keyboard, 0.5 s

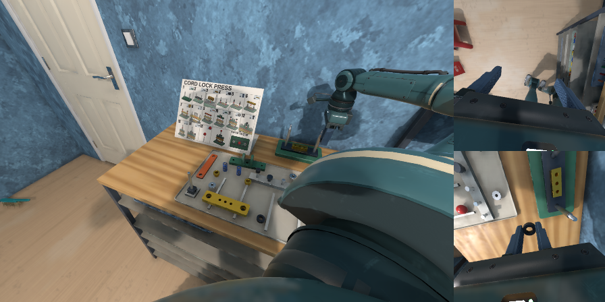R 360 345 508, -1 100 0, 38 0 93, 25. L -448 281 -38, -14 98 11, 62 0 79, 110. Base. Head -42 38. Camera 1318, 0 62 79, 100 0 0

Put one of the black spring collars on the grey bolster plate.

R> d25 r25 w57 x25
